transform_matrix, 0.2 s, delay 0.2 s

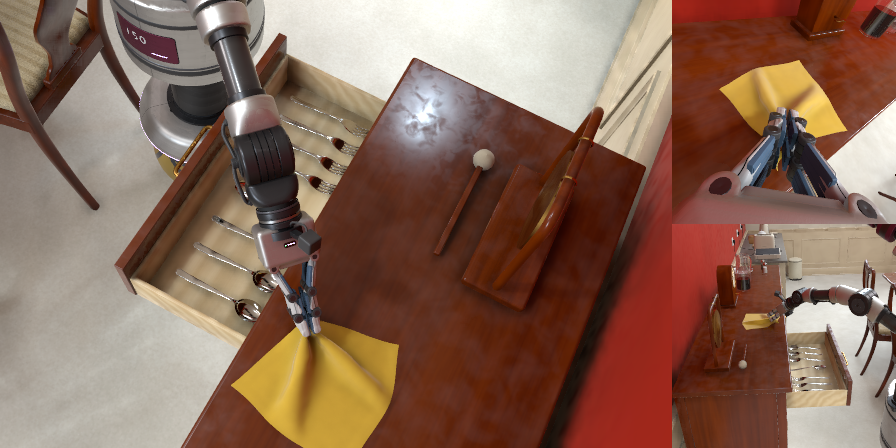R 606 621 207, 52 57 -63, 74 -67 1, 3. Camera 906 733 1274, -39 -12 -91, -46 88 8
matrix: 0.416 0.744 0.523 0.606 0.474 -0.668 0.574 0.621 0.776 0.009 -0.630 0.207; gripper: 0.003

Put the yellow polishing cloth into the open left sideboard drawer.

matrix: 0.443 0.787 0.430 0.561 0.591 -0.617 0.520 0.570 0.674 0.024 -0.738 0.271; gripper: 0.005
